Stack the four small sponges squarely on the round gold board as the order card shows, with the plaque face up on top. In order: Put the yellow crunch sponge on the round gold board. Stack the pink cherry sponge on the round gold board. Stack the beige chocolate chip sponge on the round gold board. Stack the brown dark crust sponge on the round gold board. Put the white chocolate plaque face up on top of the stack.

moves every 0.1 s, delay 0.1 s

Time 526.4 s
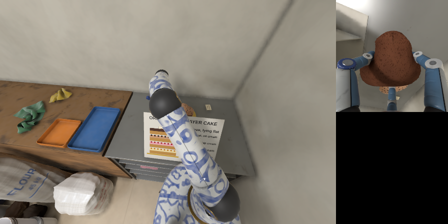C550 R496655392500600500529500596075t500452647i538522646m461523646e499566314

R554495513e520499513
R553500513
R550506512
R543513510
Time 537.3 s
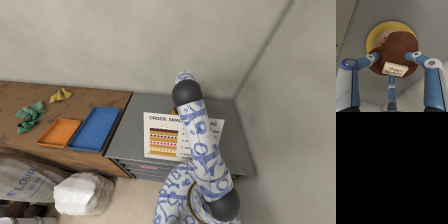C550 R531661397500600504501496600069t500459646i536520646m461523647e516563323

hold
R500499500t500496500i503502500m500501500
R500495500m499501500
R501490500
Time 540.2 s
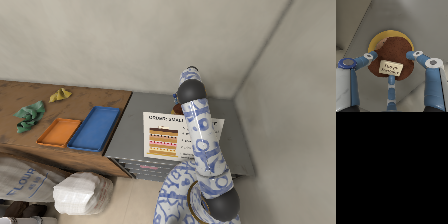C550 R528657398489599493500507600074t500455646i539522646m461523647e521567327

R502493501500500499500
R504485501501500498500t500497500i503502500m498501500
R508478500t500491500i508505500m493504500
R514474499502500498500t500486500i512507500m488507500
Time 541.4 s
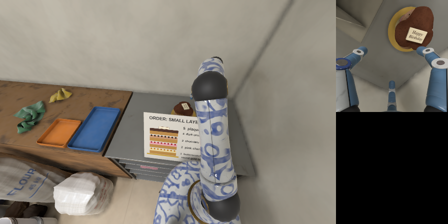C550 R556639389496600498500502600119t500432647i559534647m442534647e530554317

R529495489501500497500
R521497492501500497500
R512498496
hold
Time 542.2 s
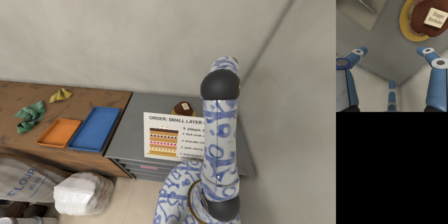C550 R573636383500600500500500600120t500432647i559534647m442534647e535551315

hold
hold
hold
hold
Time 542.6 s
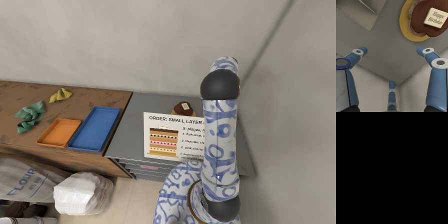C550 R572636383500600500500500600120t500432647i559534647m442534647e535551315

hold
hold
hold
hold
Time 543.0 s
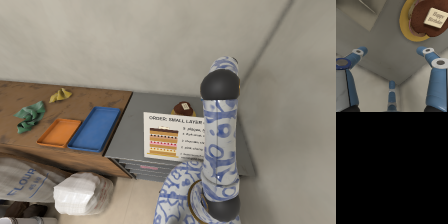C550 R572636383500600500500500600120t500432647i559534647m442534647e535551315

done
